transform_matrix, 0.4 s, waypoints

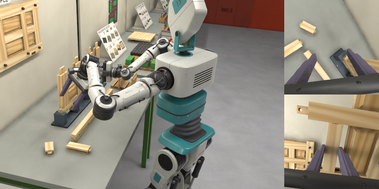R 675 160 227, 87 48 0, 0 0 -100, 39. L 402 487 216, 40 28 -87, 91 2 42, 92. Base. Camera -750 1237 939, 59 -67 -45, -73 -68 6
right matrix: 0.485 0.000 0.875 0.675 -0.875 0.002 0.485 0.160 -0.002 -1.000 0.001 0.227; gripper: 0.039
left matrix: -0.137 0.908 0.395 0.402 0.959 0.023 0.281 0.487 0.246 0.418 -0.874 0.216; gripper: 0.092
base: 0.000 0.000 0.000

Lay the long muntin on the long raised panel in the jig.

right matrix: 0.485 0.000 0.875 0.674 -0.875 -0.002 0.485 0.160 0.002 -1.000 -0.001 0.204; gripper: 0.000
left matrix: -0.131 0.908 0.398 0.402 0.961 0.017 0.277 0.487 0.245 0.418 -0.875 0.215
